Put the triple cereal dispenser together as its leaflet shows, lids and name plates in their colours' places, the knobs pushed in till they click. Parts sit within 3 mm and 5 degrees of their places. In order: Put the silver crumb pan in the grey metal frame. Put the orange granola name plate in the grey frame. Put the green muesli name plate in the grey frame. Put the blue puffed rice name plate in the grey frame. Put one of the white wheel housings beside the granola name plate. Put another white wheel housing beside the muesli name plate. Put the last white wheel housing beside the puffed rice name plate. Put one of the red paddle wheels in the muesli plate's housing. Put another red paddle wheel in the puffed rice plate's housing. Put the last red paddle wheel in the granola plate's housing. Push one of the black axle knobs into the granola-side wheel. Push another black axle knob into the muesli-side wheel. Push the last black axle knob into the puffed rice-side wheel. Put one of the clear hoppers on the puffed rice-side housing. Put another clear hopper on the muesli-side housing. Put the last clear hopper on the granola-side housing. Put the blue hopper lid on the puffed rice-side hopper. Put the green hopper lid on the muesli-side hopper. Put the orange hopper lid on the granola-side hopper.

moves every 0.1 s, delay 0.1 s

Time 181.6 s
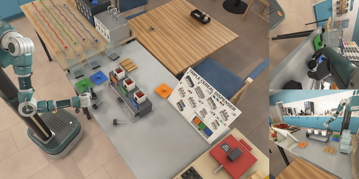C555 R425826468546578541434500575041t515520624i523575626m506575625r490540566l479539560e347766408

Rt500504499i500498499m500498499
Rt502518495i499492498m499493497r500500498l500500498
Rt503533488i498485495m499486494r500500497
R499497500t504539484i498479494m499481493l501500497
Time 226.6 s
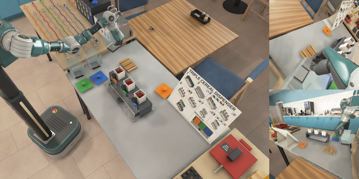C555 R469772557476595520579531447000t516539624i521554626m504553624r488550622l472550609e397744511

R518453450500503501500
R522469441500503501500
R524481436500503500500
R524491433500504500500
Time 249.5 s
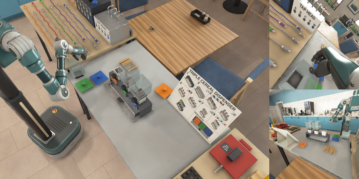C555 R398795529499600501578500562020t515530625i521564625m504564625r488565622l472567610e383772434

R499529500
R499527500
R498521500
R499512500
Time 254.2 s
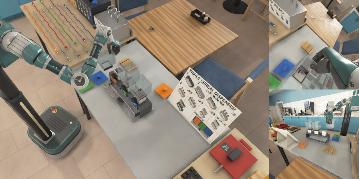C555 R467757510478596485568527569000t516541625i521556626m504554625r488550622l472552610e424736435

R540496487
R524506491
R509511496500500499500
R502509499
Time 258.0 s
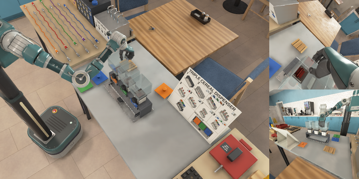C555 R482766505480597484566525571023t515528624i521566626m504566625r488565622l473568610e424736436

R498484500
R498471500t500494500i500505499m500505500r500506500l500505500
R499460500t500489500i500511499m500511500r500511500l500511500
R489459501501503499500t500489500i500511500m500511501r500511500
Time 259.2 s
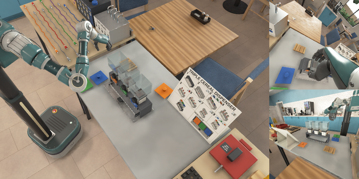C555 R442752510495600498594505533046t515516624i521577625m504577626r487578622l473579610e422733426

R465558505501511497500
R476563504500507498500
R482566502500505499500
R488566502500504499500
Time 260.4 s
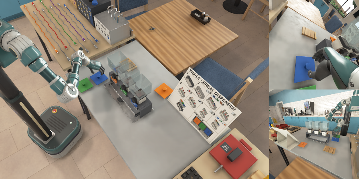C555 R429813513500600500598500518046t515516624i521577625m504578626r487578622l473579610e403756424

R499502500
hold
R499499500
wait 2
Rt500497501i500504501m500502500r500499500
Rt500489502i501513502m500509501r500485494l500496500
Rt500479500i502522500m501519501r501467476l504473490
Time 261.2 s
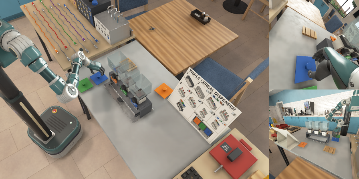C555 R429813513500600500598500518050t515514625i521580626m504579626r487577621l473579610e402757424

Rt500477498i502521498m502524500r502466457l506462472
Rt500483497i502515497m502519498r499479455l505469457
Rr501495470l502486464
Rm500504499r501499491l500498479
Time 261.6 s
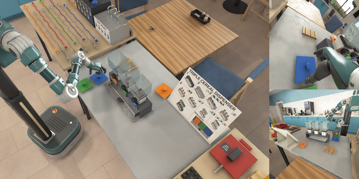C555 R429813513500600500598500518096t515490624i524605625m506604626r489539574l478539574e402757424

Rr501500498l501500492
Rr501500498l500501497
Rl501500498
Rt500508501i500497501m500497500r500501498
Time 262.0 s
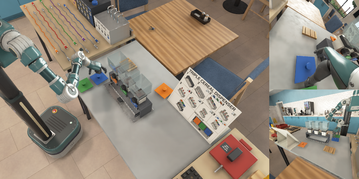C555 R429813513500600500598500518096t515488623i524606624m506606625r490540567l478539561e403757424

R499501500t500513501i500492501m500491500
R500503500t500516501i500489501m500488500
R500504500t500513500i500488500m500488500
R499504500t500513500i500489500m500488500
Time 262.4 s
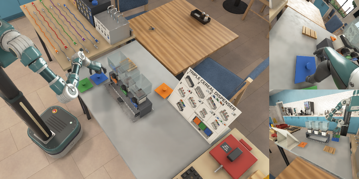C555 R430814513500600500598500518078t515503624i524596626m506596625r490540566l479539560e402757425

R499506500t500507500i500489500m500488500
R499511500t500508500i500488500m500488500
R499516500t500504500i500501500m501500500
R499518500t501509500i499500500m500500499r500500498l500501499
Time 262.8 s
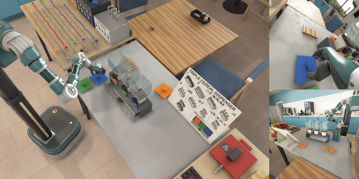C555 R430818513500600500598500518053t515514624i524581626m506581625r490540566l479539560e401758425

R499518500t500502500i500496500m500496500r499500500l500501500
R499515499i500496500m500496500r500500499
R498509499i501500500m500499501r500500501
Ri500497500m500498500
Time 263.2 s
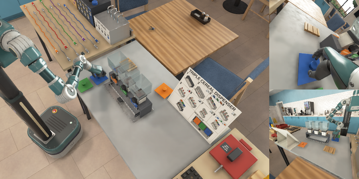C555 R430824513500600500598500518047t515517624i524580626m506580625r490540566l479539559e399760426

Rt500503500i500497500
Rt501508499i499495499m500496499r500500497l500500498
Rt501512498i500494499m500495499
Rt501511498i500494499m500495499r500500497l501500497
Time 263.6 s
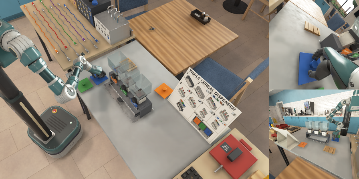C555 R430825513500600500598500518040t515522624i523577625m506577625r490540565l479540559e399760426

Ri500495500m500495500r500500497l501501497
Rt499497502i500498501m500498501r500500503l500499502
Rt499501502i500494501m500494501l500499503
Rt499506502i500489501m500489501
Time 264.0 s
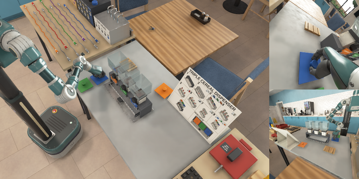C555 R430825513500600500598500518029t516527624i523571625m506572625r490540564l479539558e399760426

Rt500509500i500487500m500488500
R499498500t500504500i500493500m500493500
R499492500t500503499i500498499m500498499
R499485500t500509497i499497498m500497498r500500499l500500499
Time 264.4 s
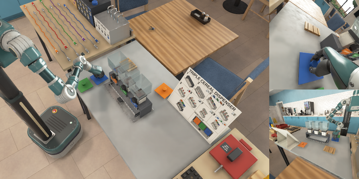C555 R430824513500600500598500518018t515529625i524561626m506564627r490540566l479539559e399760426

R499481500t501514496i499495498m500495497r500500497l501500497
R499482500t501511497i499496499
R499488500i499495498r500500497
Rt501511497m499493498r500500497l501500497
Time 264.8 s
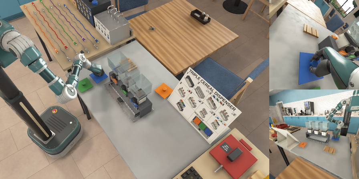C555 R430818513500600500598500518017t515531625i524562626m507565626r490540563l479539557e401758425

R499499500t501512496i499494498m499493497
Rr500500497
Rr500500497l500500498
hold
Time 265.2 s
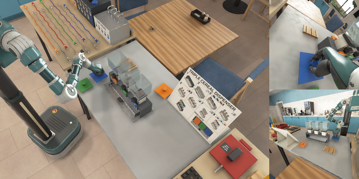C555 R430817513500600500598500518017t515532624i524562625m506565625r490540560l480539554e401758425

hold
Rr500501498l500501499
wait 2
R499489500r499501499l500501499e507495499
R499476500
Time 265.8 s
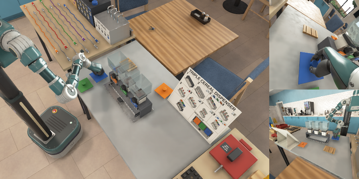C555 R430817513500600500598500518017t515532624i524562625m506565625r491541557l479540552e401758425

R500458500
R499445500t500512497r500502499l500501499
R499435500e519482501
R499431500499500500500e521482505
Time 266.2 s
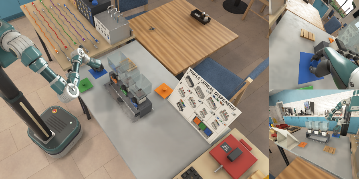C555 R430800513500600500598500518017t515531624i524561625m506565625r490542556l478541551e407753424

R499429500e521482509
R499429500e520484513
R499429499e522483516
R501429498e529470515
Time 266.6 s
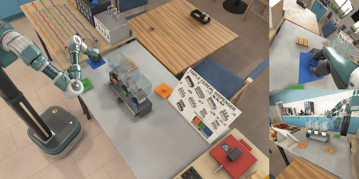C555 R430776513500600500598500518017t515532624i524561625m506565625r490543556l478542551e413748427

R505430495e535451507
R511434490e531444497
R520455480500501500500e515450476
R528477473e500458458
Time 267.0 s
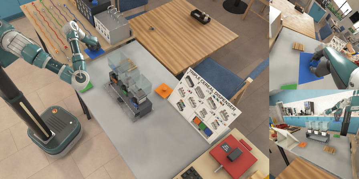C555 R434746510500600500598500518017t515532624i524561625m506565625r490543556l478542550e426728429

R533492469e488476456
R536495468e481500465
R537498468e478516473
R541499465500501499500e477520477
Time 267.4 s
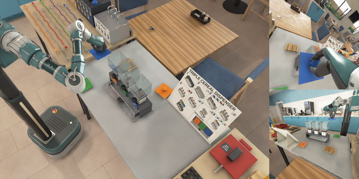C555 R448743497499600500598501518017t515532624i524561625m506565625r490543556l478542550e420724414

R546499459e476524482
R550499454e478523487
R552500453500501499500e482519491
R552499454e488511493
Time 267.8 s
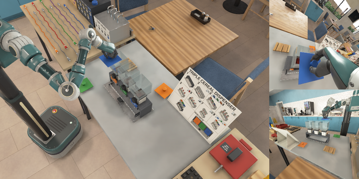C555 R464743484500600500599500517017t515532624i524561625m506565625r490543556l478542550e414731409

R552499454500502498500e494505496
R551499454e499504501
R552499454
R550499457
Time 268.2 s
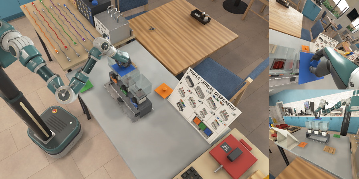C555 R488743463500600500599500515017t515532624i524561625m506565625r490543556l478542550e411733408

R546499460500501499500
R538499467
R527500475
R516502486500500498500
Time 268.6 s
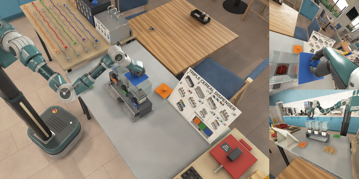C555 R506744448500600501599500515017t515532624i524561625m506565625r490543556l478542550e415728409

R506503494
R501503499
hold
R498500501
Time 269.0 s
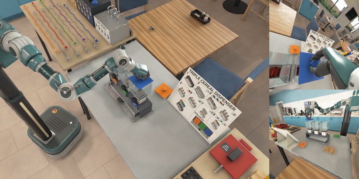C555 R509745445501600501599498515017t515532624i524561625m506565625r490543556l478542550e415729409

hold
R498499500
R498500500
R497505501500501500500
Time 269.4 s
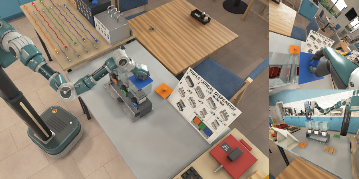C555 R510746446502600501599498515017t515532624i524561625m506565625r490543556l478542550e415729409

R496510501
R496513501501501500500
R497513500
R498510500
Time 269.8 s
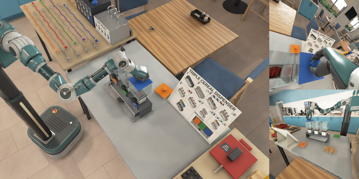C555 R509751446502600502599498514017t515532624i524561625m506565625r490543556l478542550e413732409

R498507500
hold
hold
hold
Rt500509498i499496499m500494498
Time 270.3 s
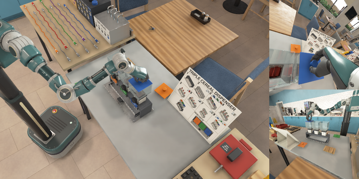C555 R509752446502600502599498514017t515531624i524562625m506565626r490543556l478542550e413733410

Rt500503499i500498499m500498499
Rt500499500i500501500m500501500
Rt500498500i500501500m500501500
R498501500t500498500i500502500m500502500
Rt500497500i500503500m500502500
Rt500493500i500506500m500506500r500499501l500499501
Rt500485500i500511500m500510500r500499502l501497503
Rt500483500i500510500r500498506l500499504
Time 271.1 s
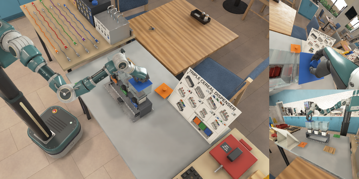C555 R509752446502600502599498514026t515528624i524567625m506570626r490542556l478541551e413733410

Rt500484500m501506500r500499504l500499503
Rt500489500l501500505
Rr500498503l501499504
R498499500t500497501r500498503l501500504
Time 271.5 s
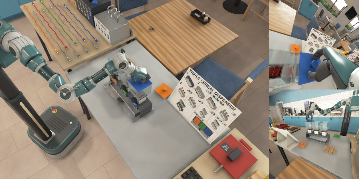C555 R509752446502600502599498514050t515512624i524576625m507578625r490541561l479539556e413733410

R498490500t500503501m500499500r500500504
R498477500t501510500i500498500m500497499r500501502
R498460500t501514499i499496500m500495499r500501499l500500498e510479498
R498448500t501513498i499496499m500495499r500500497
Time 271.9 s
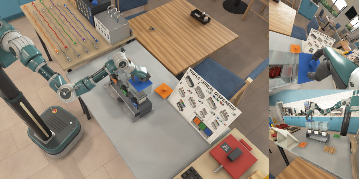C555 R509747446501600502599498514044t515516624i524575625m507576625r490540565l479539559e415729409

R498437500t499497500i500503500m500503501r500500501l500500501
R495434501500498500500t499493501m500504501l500500502
R482445507499491500500
R467464514499483500500
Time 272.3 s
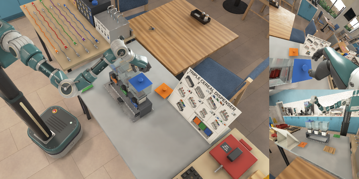C555 R508726446502600502599498514042t515519624i523576625m507576625r490540565l479539559e419719410

R454496520500476500500r500500501
R448523523500472501500e482540498
R447542523500471501500e474548497
R448547523500471501500
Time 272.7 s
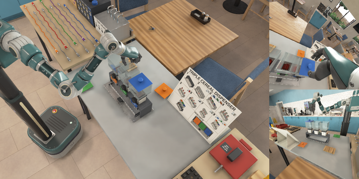C555 R493721453502600502591498542046t515516625i524577625m507577625r490540566l479539560e417726410

R448549522500472501500
R449549523500472501500
R449549523500472501500
R449549523500472501500
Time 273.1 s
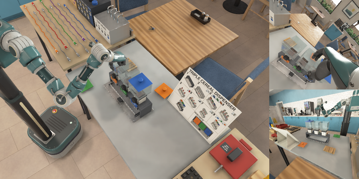C555 R471742463501600501565498576046t515516625i524577625m507577625r490540566l479539560e401747409

R449549522500472501500
R449549522500472501500
R449549522500472500500
R450548523500472500500
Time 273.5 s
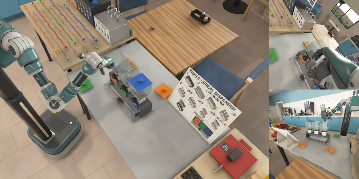C555 R451761471500600501531499595046t515516625i524577625m507577625r490540566l479539560e388757409

R450547523500472500500
R451547523500473501500
R451547522500473501500
R451547522500473500500
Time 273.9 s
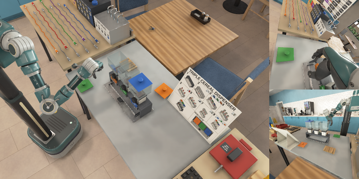C555 R431780480500600501493499600046t515516625i524577625m507577625r490540566l479539560e377761408

R451548522500473500500
R453548522500474500500
R457547520500476500500
R463544517500479500500e493508508
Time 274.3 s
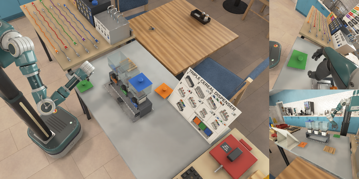C555 R412799488500600500458500591046t515516625i524577625m507577625r490540566l479539560e373763409

R474536512500485500500
R485527507500491500500
R493517503
R497510501
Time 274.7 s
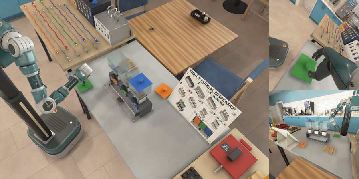C555 R403813493500600500441500581046t515516625i524577625m507577625r490540566l479539560e371766411

R499505501
hold
hold
R499499500
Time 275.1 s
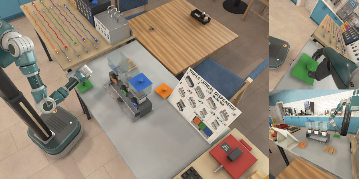C555 R403815493500600500441500581046t515516625i524577625m507577625r490540566l479539560e371766411

hold
R499503500
R500510501
R500515501
R500517501
R500516501501499500500
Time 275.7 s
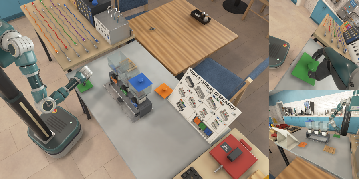C555 R403819493500600500441500581046t515516625i524577625m507577625r490540566l479539560e370767412

R499515500
R499511500500500500500
hold
hold
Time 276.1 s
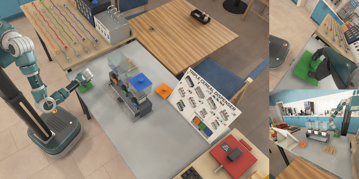C555 R403824493499600501441499581046t515516625i524577625m507577625r490540566l479539560e370767413

hold
Rt500506500i500494500m500494500
Rt500512500i500489500m500488500
Rt500513500i500488500m500487500
Rt500512500i500487500m500487500
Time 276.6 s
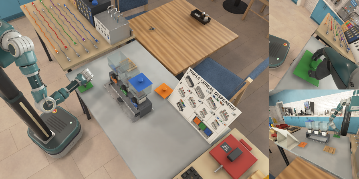C555 R403824493499600501441499581030t515524625i524569626m507569626r490540566l479539560e370767413

Rt500510500i500494500m500494500
Rt500499499i500494499m500499499
R499495500t500504498i500499499m499496498
R499484500t501508497i499497499m499493497r500501498l500500498e501499498
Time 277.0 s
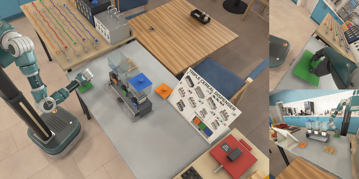C555 R403824493499600501441499581020t515528625i524561625m507564626r490540566l479539560e370767413

R499470501t501512497r500500497l501500497e503497496
R499457501i499497499e507495494
R499450500t500511497i499496498m500493497r500500497l501501497e511492493
R499447500r500500497e514492494
